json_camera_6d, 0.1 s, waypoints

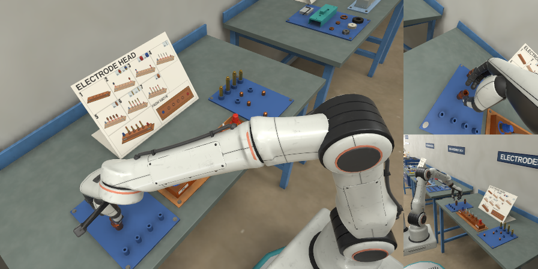R -252 218 828, 6 68 73, -75 -45 48, 32, tips 22 40 177, 34 93 178, 9 93 178, -14 57 94, -30 55 85. Base. Camera 826, -7 -68 -73
{"arm": {"position": [-0.252, 0.218, 0.828], "rotation": [-0.659, 0.577, -0.482, -0.750, -0.451, 0.484], "gripper": 0.032, "thumb": [0.022, 0.040, 0.177], "index": [0.034, 0.093, 0.178], "middle": [0.009, 0.093, 0.178], "ring": [-0.014, 0.057, 0.094], "little": [-0.030, 0.055, 0.085]}, "base": [0.000, 0.000, 0.000]}

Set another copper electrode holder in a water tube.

{"arm": {"position": [-0.251, 0.231, 0.843], "rotation": [-0.659, 0.577, -0.482, -0.750, -0.451, 0.484], "gripper": 0.032, "thumb": [0.022, 0.039, 0.177], "index": [0.034, 0.094, 0.178], "middle": [0.009, 0.094, 0.178], "ring": [-0.014, 0.057, 0.094], "little": [-0.030, 0.055, 0.085]}, "base": [0.000, 0.000, 0.000]}
